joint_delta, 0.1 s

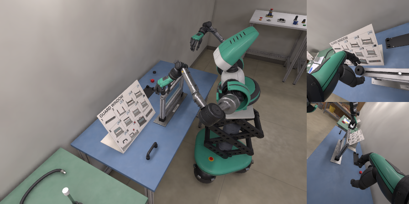R joints 144 103 -87 113 133 -89 -33, 370 -350 1072, 14 22 -97, 51 82 26, 49, tips 15 14 124, 24 79 126, 6 78 125, -10 40 66, -22 39 59. L joints 132 64 -87 116 79 -95 65, 521 238 1028, -1 -1 -100, -96 -26 1, 44, tips 15 -17 125, 24 -76 126, 7 -76 125, -10 -41 62, -21 -39 57. Torso joints 136. Base. Camera 330 1205 1791, 19 -73 -65, -97 -25 -1

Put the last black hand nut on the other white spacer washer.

R497498498499496506501496t500504500i500497500m500498500r499500500l500500501 L502499502498502497499501t500500500i500500500m500500500r500501503l501500502 B500500500
